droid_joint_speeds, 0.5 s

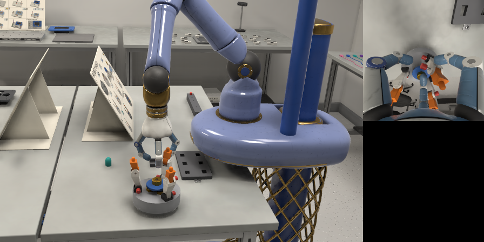R joints 11 39 55 124 -47 42 -73, 359 217 925, -3 2 -100, -85 53 4, 46, tips 0 -31 133, 27 15 133, -27 16 133. Torso joints 591. Base. Camera 470 1319 1526, -15 -91 -39, -99 14 4

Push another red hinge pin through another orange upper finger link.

[-0.07, -0.04, 0.01, 0.06, 0.01, -0.03, 0.10, 0.67, 0.000, 0.000, 0.000, 0.000, 0.000, 0.000, 0.000, 0.000, 0.000, 0.000, 0.000, 0.000, 0.000]
